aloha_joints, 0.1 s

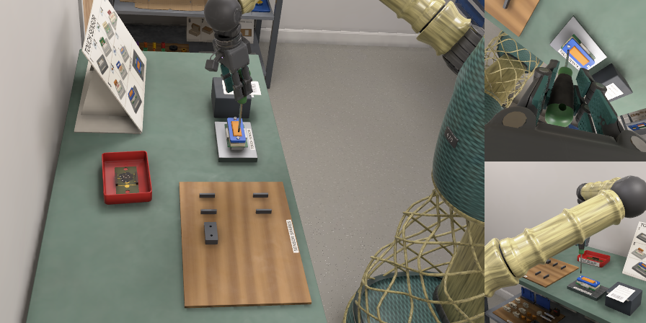R joints 120 37 62 95 -59 -96 -154, 725 -193 232, -27 -12 -96, 40 -91 0, 30. Torso joints 626. Base. Camera 1019 1099 1066, -19 -75 -63, -98 17 10
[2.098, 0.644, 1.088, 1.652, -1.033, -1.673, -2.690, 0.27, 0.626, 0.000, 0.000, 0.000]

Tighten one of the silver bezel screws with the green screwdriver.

[2.087, 0.642, 1.078, 1.656, -1.041, -1.653, -2.686, 0.18, 0.626, 0.000, 0.000, 0.000]
